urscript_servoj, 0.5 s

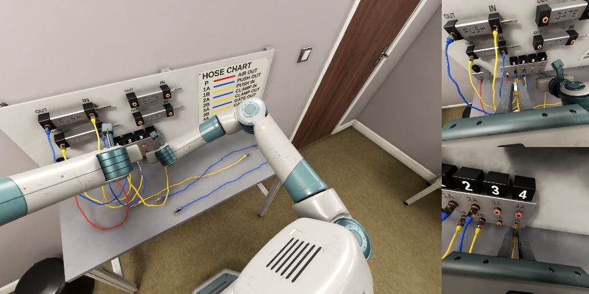R joints 102 8 -119 91 -128 63 -78, 776 18 89, 70 -1 -71, -1 -100 0, 14. L joints 129 38 -115 126 -112 70 -88, 642 168 297, 71 -1 -71, -1 -100 0, 14. Torso joints 680. Base. Camera 111 124 868, 54 -38 -75, -52 -85 6
servoj([1.7879, 0.1384, -2.0799, 1.5964, -2.2291, 1.0949, -1.3554]) # right
rq_move(226) # right
servoj([2.2541, 0.6713, -2.0070, 2.2003, -1.9533, 1.2171, -1.5358]) # left
rq_move(226) # left
set_torso([0.680])
set_base([0.000, 0.000, 0.0000])

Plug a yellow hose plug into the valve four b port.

servoj([1.7777, 0.1283, -2.0791, 1.5333, -2.2129, 1.0686, -1.3975]) # right
rq_move(255) # right
servoj([2.2511, 0.6702, -2.0080, 2.1950, -1.9534, 1.2145, -1.5393]) # left
rq_move(255) # left
set_base([0.000, 0.000, -0.0002])
